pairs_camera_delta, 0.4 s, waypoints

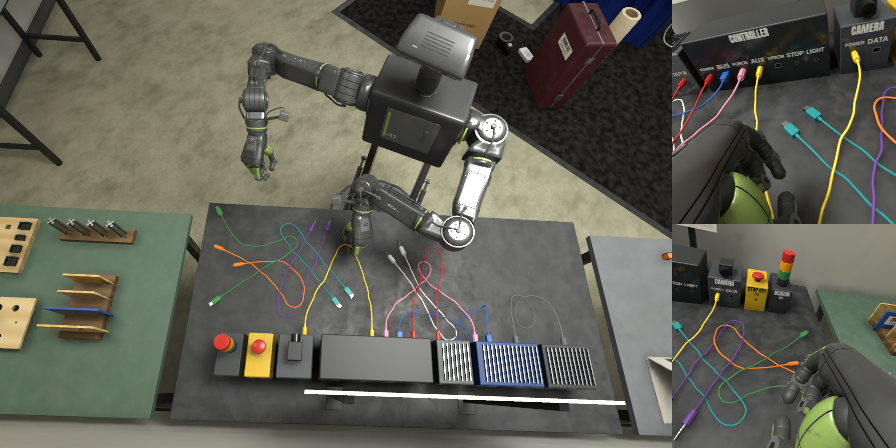R -202 -153 1175, 29 53 80, -43 81 -39, 4, tips 17 33 106, 18 61 108, 6 44 74, -10 40 66, -21 39 59. L 34 73 1255, -41 48 78, -34 -87 35, 5, tips 17 -32 106, 18 -61 108, 6 -43 74, -10 -40 66, -21 -39 60. Base. Camera 1258, 6 -40 -92

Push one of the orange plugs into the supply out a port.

R: position x=-2 y=+1 z=+0 thumb thumb_x=+0 thumb_y=+0 thumb_z=+0 index index_x=+0 index_y=+0 index_z=+0 middle middle_x=+0 middle_y=+0 middle_z=+0 ring ring_x=+0 ring_y=+0 ring_z=+0 little little_x=+0 little_y=+0 little_z=+0 | L: position x=-1 y=+1 z=+0 grip=+1 thumb thumb_x=+0 thumb_y=+0 thumb_z=+0 index index_x=+0 index_y=+0 index_z=+0 middle middle_x=+0 middle_y=+0 middle_z=+0 little little_x=+1 little_y=+0 little_z=+0 | base forward=+68 left=-100 turn_left=-4.0
